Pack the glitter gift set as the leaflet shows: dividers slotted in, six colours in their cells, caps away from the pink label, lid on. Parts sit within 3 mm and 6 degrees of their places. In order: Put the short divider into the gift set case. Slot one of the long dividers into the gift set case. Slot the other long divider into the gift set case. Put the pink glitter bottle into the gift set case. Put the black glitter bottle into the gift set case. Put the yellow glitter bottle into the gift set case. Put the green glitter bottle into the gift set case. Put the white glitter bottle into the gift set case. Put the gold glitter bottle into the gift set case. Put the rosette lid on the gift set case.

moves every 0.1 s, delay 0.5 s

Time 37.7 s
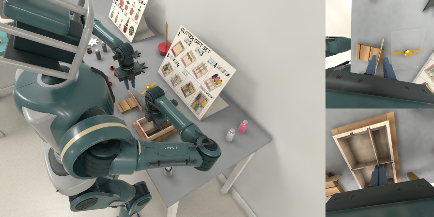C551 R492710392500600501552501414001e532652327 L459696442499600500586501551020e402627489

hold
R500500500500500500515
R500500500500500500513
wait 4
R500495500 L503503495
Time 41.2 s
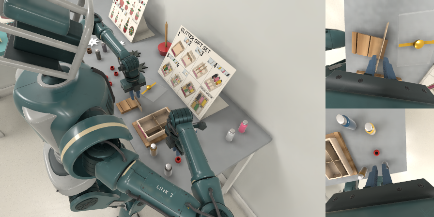C551 R513688349500600501552501415013e527633273 L466706432500600500586500551020e417634487

hold
hold
L500500500500499501480
hold
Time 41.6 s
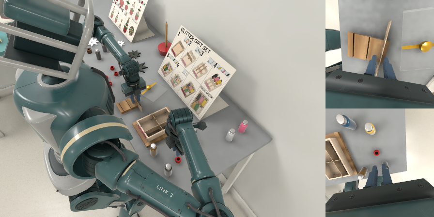C551 R513688349500600501552501415013e527633273 L465712432500600500586500551020e417637487

L500500500500500500500
hold
hold
hold
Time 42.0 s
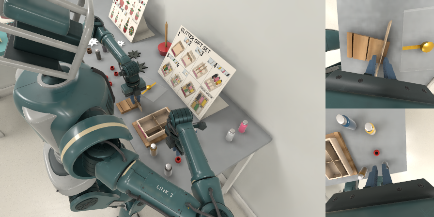C551 R513688349500600501552501415013e527633273 L465712432500600500586500551020e417637487

hold
hold
R509499505501501498540 L499492499
R519497511502501496540 L499484499500500500500e502490500
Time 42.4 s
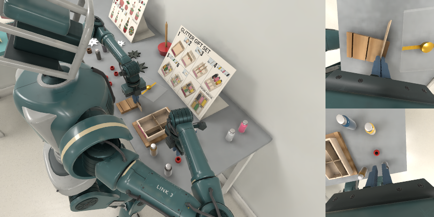C551 R514688349500600501552501415013e527633273 L466712432499600500586500551001e417637487

R529494516504501493539 L500479498500502500500
R536492520505502490500 L502477497500504500500
R541491524505503489500 L505480494501508500500
R545490527505503489500 L507486491501512500500
R546491527506503488500 L509492488500515500500
R546493526506503488500e507498516 L509496487501517500500
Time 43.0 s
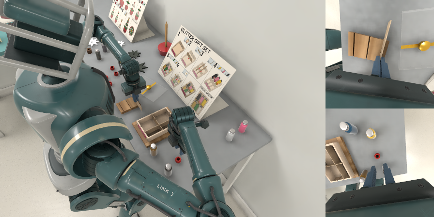C551 R518687351502600502551501414026e528633275 L465709432500600500586500551001e417635487

R545499525506503488500e506500515 L509498487501518500500
R544506524506503488500e505504515 L510499487500519500500
R543513523506503489500 L510499486500519500500
R543516524505503489500 L509498486501519500500
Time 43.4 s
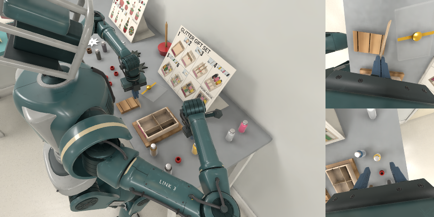C551 R536683361518598509548499412056e531632280 L467701429500600501592500540001e421631487

R542519524505503488500 L509498487501518500500
R540520524506502488500 L508499487500518500500
R538519522506502490500 L509498486500519499500
R534517519505502491500 L510498486501518499500
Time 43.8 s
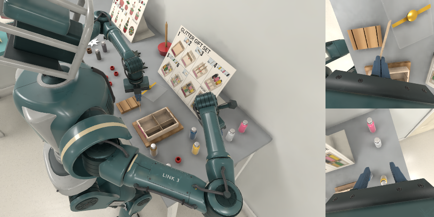C551 R556683372536592516543499410056e533633288 L472699424500600502599500513001e430631484

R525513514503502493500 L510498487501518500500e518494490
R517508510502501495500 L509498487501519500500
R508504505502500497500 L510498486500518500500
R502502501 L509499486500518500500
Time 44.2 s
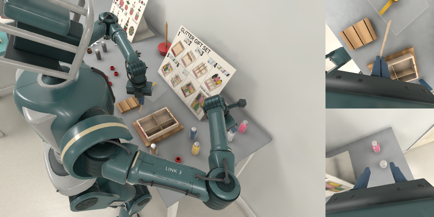C551 R575690383551583521539499408056e535638296 L475699417501600503599500484001e438630480

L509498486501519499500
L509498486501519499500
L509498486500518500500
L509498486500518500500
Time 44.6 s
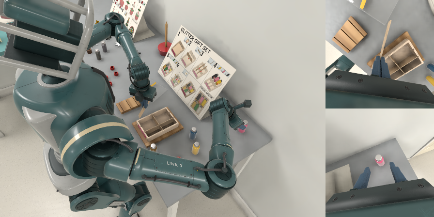C551 R587696390560576524537500407056e535642304 L480698411502600504590500457001e446628476

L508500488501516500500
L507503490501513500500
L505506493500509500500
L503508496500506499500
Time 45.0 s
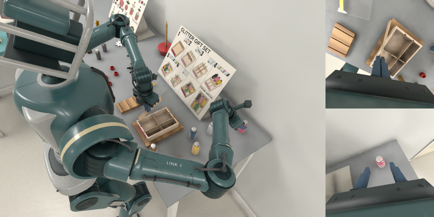C551 R587696390561575524537500407056e535643304 L484697405504600504574500433001e453628471

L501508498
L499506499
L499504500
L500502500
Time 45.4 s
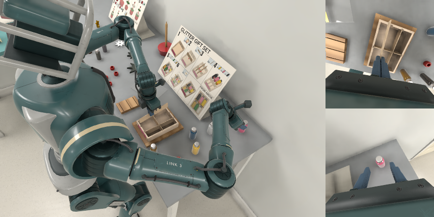C551 R587696390561576524537500407056e535643304 L487697399504600504555501417001e458627466

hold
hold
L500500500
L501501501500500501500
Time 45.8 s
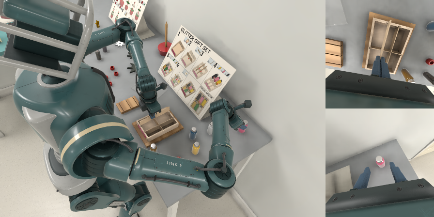C551 R587696390561576524537500407056e535643304 L488700398505600504551501414001e459629465

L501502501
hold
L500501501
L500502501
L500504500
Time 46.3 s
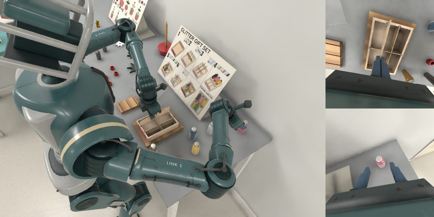C551 R587696390561576524537500407056e535643304 L488701398505600504551500414001e459629465

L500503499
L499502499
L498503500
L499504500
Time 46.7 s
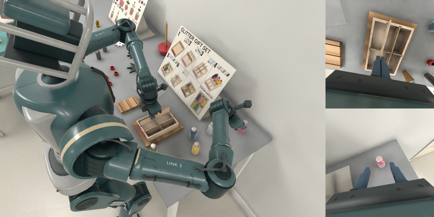C551 R587696390561576524537500407056e535643304 L488702398504600504551501414001e459630465

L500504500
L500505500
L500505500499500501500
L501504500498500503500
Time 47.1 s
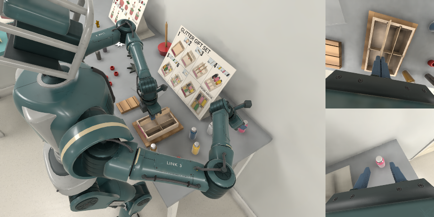C551 R587696390561576524537500407056e535643304 L488703398505600504551501414001e459630465

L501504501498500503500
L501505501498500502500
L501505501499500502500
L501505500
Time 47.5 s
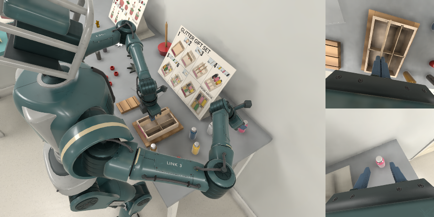C551 R587696390561576524537500407056e535643304 L488705398505600504551501414001e459631465

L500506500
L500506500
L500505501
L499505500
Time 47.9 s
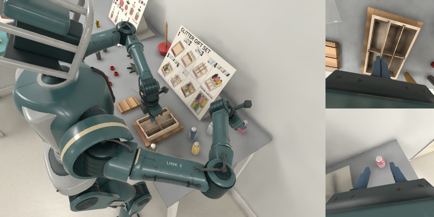C551 R587696390561576524537500407056e535643304 L488707398501600501551500414001e458633465

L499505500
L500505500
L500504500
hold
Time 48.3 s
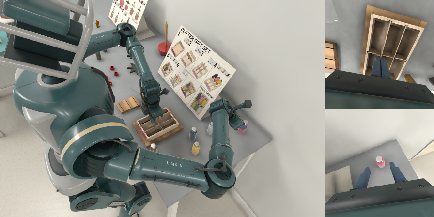C551 R587696390561576524537500407056e535643304 L489709398499600501551501414001e458635465

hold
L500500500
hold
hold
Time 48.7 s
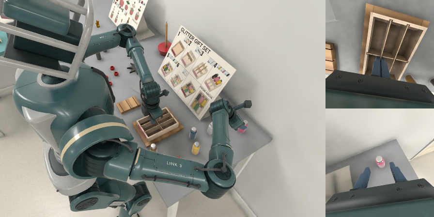C551 R587696390561576524537500407056e535643304 L488711398500600501551501414001e458636465

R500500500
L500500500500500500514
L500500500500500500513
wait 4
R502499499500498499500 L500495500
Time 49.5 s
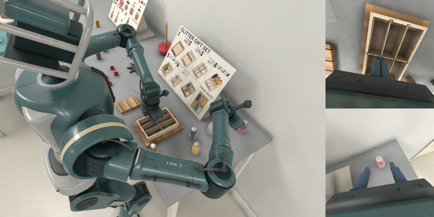C551 R587696390561576524537500407056e535643304 L488711398500600501551501414003e458636465

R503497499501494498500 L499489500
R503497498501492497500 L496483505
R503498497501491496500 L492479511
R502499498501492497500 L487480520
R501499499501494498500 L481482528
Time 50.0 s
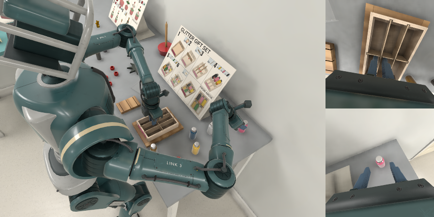C551 R587696390561575525537500407056e535643304 L488711398500600501551501414014e458636465

L476485533
L474487536
L474488537
L474488537
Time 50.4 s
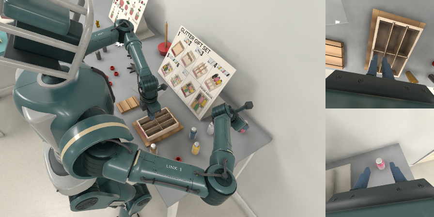C551 R588695389561572533548499412056e535642299 L486703402500600501551501414014e456632468

L474488536
L473489536
L475490533
L479491529
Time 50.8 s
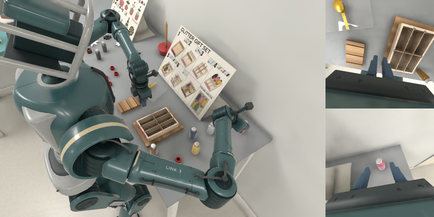C551 R588695389560571536552499414056e534642297 L475697417500600500551500414014e441626479

L485493522
L490496515
hold
L499500502500500500500
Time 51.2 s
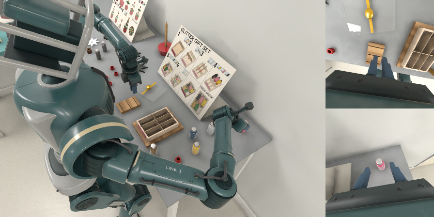C551 R588695389560571536552500414056e534642297 L464691433500600500551500414014e417623488

hold
L500500500
R500501500
R501507501500499500500
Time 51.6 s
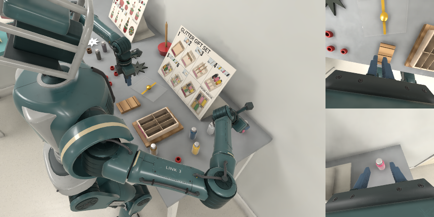C551 R588695389560571536552500414056e534642297 L458689441500600500551500414014e400622489

R502514502
R504520503501499500500
R506524503
R507522504
R507517505
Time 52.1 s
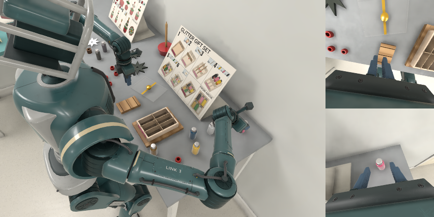C551 R588695389561571536552499414056e534642297 L457689442500600500551500414014e400622489

R506511505
R505507503
R503503502
R501501501
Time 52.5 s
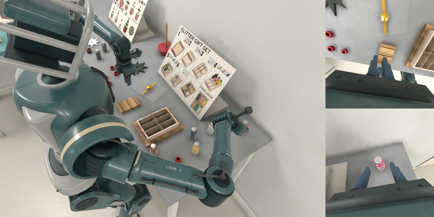C551 R590703390560571537553500415056e534646300 L458689442500600500551500414014e400622489

hold
hold
R500500500500500500468
hold
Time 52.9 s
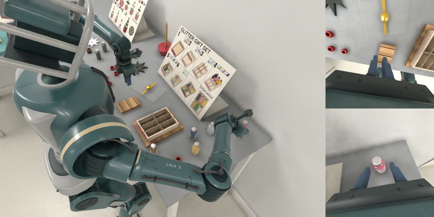C551 R593709392560571537553500415056e534648304 L458689442500600500551500414014e400622489

R500500499
hold
hold
hold
hold
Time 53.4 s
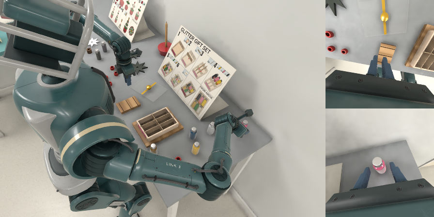C551 R593709392560571537553500415052e534648304 L458689442500600500551500414014e400622489

hold
R497495499499500501500 L503500493499502499540e506496500
R493489498498500503500 L508501485499506497540
R486483494497500506500 L513502476499510494536
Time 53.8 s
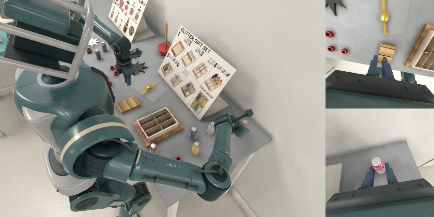C551 R593709392560571537553500415029e534648304 L458689442500600500551500414014e400622489

R478479490494500509500 L516503469499512493500
R470478486492500511500 L518503465499513492500
R465478484491501514500 L520504463498514491500
R462478483490501515500 L520504463498515491500e539504492
R462479484490500515500 L519503463498515491500
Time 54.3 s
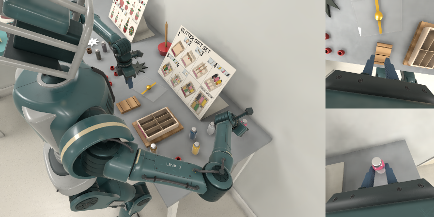C551 R591706391558573536553500415029e534647303 L460689437503600499545498411033e403621489

R463482489490500515500 L519503462498515491500
R464484495490500515500 L518503462498515491500
R466489502490500516500 L518502462498515491500
R468493506490500516500 L518502462499515491500
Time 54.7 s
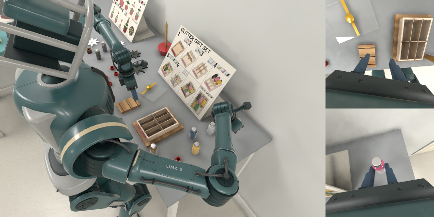C551 R577696385544586526552500415029e535639298 L468691421515599495525492404056e418623488

R470494509491500515500 L516503462499515491500
R470494510491500515500 L514504462498514492500
R469494511491499516500 L515503462498514492500e527506480
R468494511491499516500 L516502461498515491500
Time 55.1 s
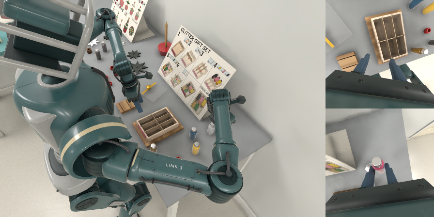C551 R561689381523597513552499415029e536633298 L476692404526596488500488401056e435626482

R469494510491500515500 L516501461498515491500
R469495510491500515500 L515502462498515491500
R467499512492500515500 L516502462498515491500
R465504513492500515500e495504528 L517503461498515491500
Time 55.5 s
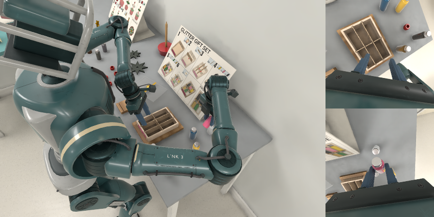C551 R548686385499600498553499415029e538632309 L483693387535591479477487404056e449631473

R463510515491501515500e494501531 L517503462499515491500
R461514517491501515500 L517503463499514491500
R460515516492501515500 L515503465498513492500
R461516515492501514500e487515528 L513502469498512493500
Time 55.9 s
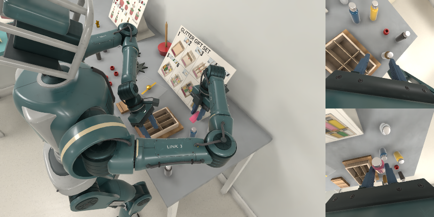C551 R533684390476596485553500415029e537632321 L490694369541586468453490412056e460633463

R466517513493501512500e487511526 L510502477499510495500
R472517510494501510500e488511521 L506501485499506497500
R482516507496501507500e490512514 L503501492499503498500
R491513505e493511508 L501501498500501499500
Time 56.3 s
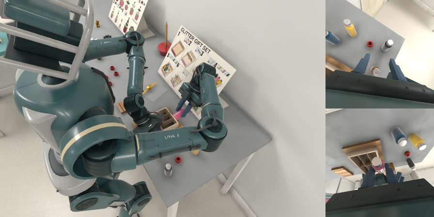C551 R516689397454585473553501415029e534635334 L498695352544579457434496425056e468636451

R496508502500500501500e496507503
R499505500e499502501
R500503500 L500500500
R500502500
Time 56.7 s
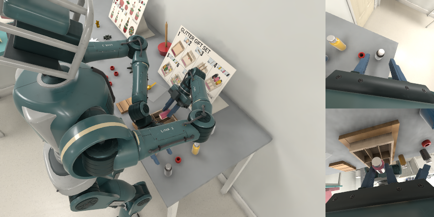C551 R502697402440572465551501414029e529641346 L501696342543575450425499434056e472637444

hold
hold
hold
R500501500
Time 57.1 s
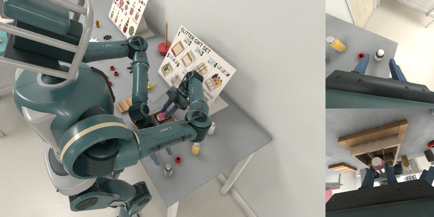C551 R501700402438571465551502414029e527644348 L502696342543575450424500435056e472637444

R500503499
R500505499
R500506499
R500506500
R499505500
R499504499
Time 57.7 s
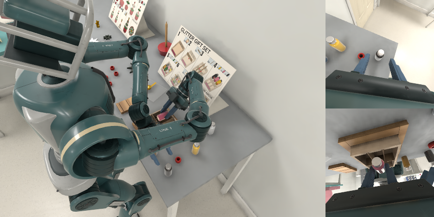C551 R501701402439571465551502414029e527645348 L502696342543575450424500435056e472637444

R499504499
R500503500
hold
hold
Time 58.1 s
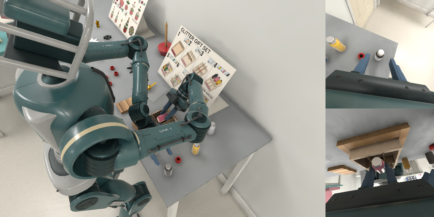C551 R501703402438571465551502414029e526646348 L502696342543575450424500435056e472637444

R500500500499500500514
R500500500499500500506
hold
hold
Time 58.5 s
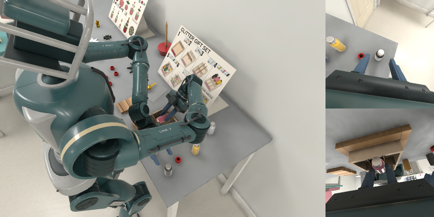C551 R500705402439571465551502414029e526647348 L502696342543575450424500435056e472637444

hold
hold
hold
L500507499
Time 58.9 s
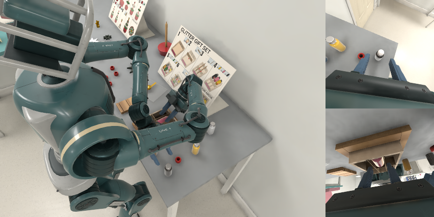C551 R500705402439570464551501414039e526647349 L502696342543575450424500435056e472637444

L501514497
L502520496
L503522495
L504520495
L505515494500500499500
L505511495
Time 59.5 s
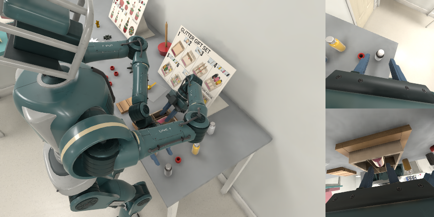C551 R500705402439570464551501414035e526647349 L502698342543575450424500435056e472638444

L504507497
L501504498
L500502499
hold
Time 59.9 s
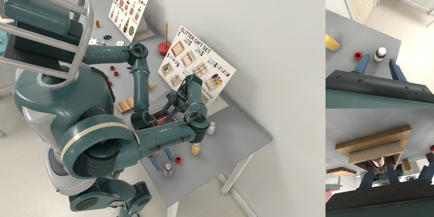C551 R500705402439570464551501414035e526647349 L503706340543575450424500435056e472644441

L501500500
hold
hold
hold
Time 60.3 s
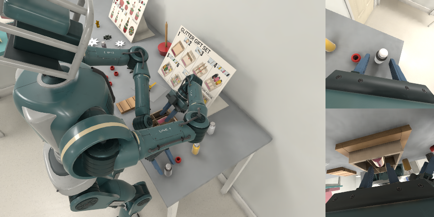C551 R500705402439570464551501414035e526647349 L505710338544575450424500435056e472647438

L500500499500500500468
hold
L500501500
hold
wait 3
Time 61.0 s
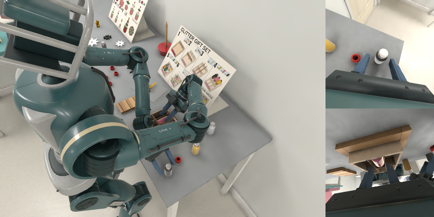C551 R500705402439570464551501414035e526647349 L505710338544575450424500435056e472647438

hold
R501495499501499500500
R502489497502499499521
R505487493504498497500
